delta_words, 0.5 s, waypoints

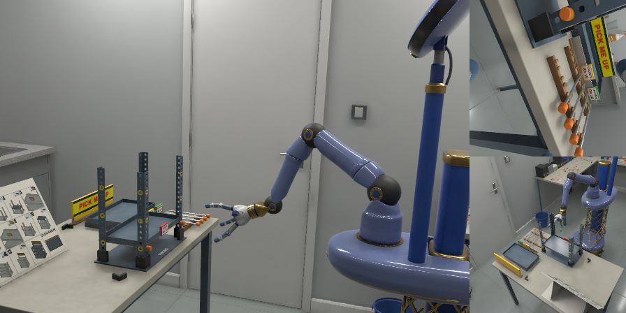R -54 676 1944, -90 40 17, -9 -56 82, 142, tips 0 -82 146, 71 41 147, -71 41 146. Base. Camera 738, 1 20 98, 100 -3 0

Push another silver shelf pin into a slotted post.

R right 27 up 2 away 64 tipnear 5 cw 9 tipleft 9t500500500i500500500m500500500 B500500500
